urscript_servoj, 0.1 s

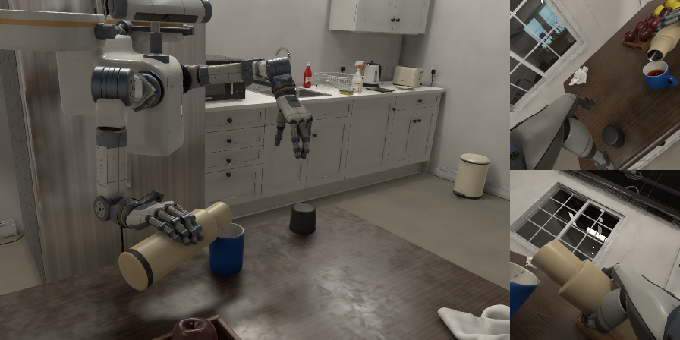R joints -43 112 -47 100 131 90 8, 336 -570 120, 75 -34 -57, 51 -27 82, 54, tips 16 12 124, 21 83 125, 4 81 125, -12 83 122, -28 87 109. L joints 99 -6 -86 62 -95 62 -160, 486 -189 231, 0 0 -100, -62 79 0, 96, tips 15 13 123, 24 -106 124, 7 -107 125, -10 -40 66, -22 -39 60. Torso joints 649. Camera 585 -1290 539, -16 93 -32, 98 18 4
servoj([-0.7564, 1.9481, -0.8157, 1.7407, 2.2792, 1.5674, 0.1313]) # right
rq_move(110) # right
set_thumb([0.016, 0.012, 0.124]) # right
set_index([0.021, 0.083, 0.125]) # right
set_middle([0.004, 0.081, 0.125]) # right
set_ring([-0.012, 0.083, 0.122]) # right
set_little([-0.028, 0.087, 0.109]) # right
servoj([1.7299, -0.1045, -1.4999, 1.0890, -1.6565, 1.0757, -2.7997]) # left
rq_move(0) # left
set_thumb([0.015, 0.013, 0.123]) # left
set_index([0.024, -0.106, 0.124]) # left
set_middle([0.007, -0.107, 0.125]) # left
set_ring([-0.010, -0.040, 0.066]) # left
set_little([-0.022, -0.039, 0.060]) # left
set_torso([0.649])

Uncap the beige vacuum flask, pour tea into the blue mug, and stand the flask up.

servoj([-0.7513, 1.9253, -0.8090, 1.7285, 2.2651, 1.5559, 0.1740]) # right
rq_move(151) # right
set_thumb([0.016, 0.059, 0.110]) # right
set_index([0.021, 0.061, 0.123]) # right
set_middle([0.005, 0.070, 0.122]) # right
set_ring([-0.012, 0.076, 0.121]) # right
set_little([-0.028, 0.085, 0.109]) # right
servoj([1.7303, -0.1018, -1.4997, 1.0928, -1.6565, 1.0761, -2.7983]) # left
set_ring([-0.010, -0.041, 0.066]) # left
set_little([-0.021, -0.039, 0.059]) # left
